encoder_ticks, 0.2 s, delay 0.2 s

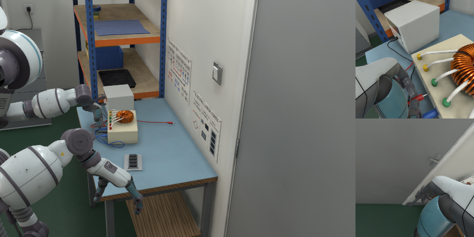R joints 62 55 -50 123 45 -86 55, 632 -221 1103, 0 0 -100, 100 0 0, 119, tips 21 -14 152, 30 130 154, 6 130 154. L joints -28 12 46 128 12 -89 88, 186 636 838, 32 -12 -94, 34 -91 23, 0, tips 25 -41 134, 28 -67 136, 8 -56 79. Torso joints 555. Base. Camera 1031 -1162 1974, -19 86 -48, 97 24 4
2757,2673,1478,3448,2563,1067,2673,119,21,-14,152,30,130,154,6,130,154,1734,2190,2576,3509,2189,1035,3054,0,25,-41,134,28,-67,136,8,-56,79,555,0,0,2048

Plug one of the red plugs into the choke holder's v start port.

2757,2673,1477,3448,2563,1067,2673,119,21,-13,152,30,130,154,6,130,155,1740,2195,2574,3504,2187,1032,3054,0,26,-48,131,29,-60,131,9,-56,79,555,0,0,2048
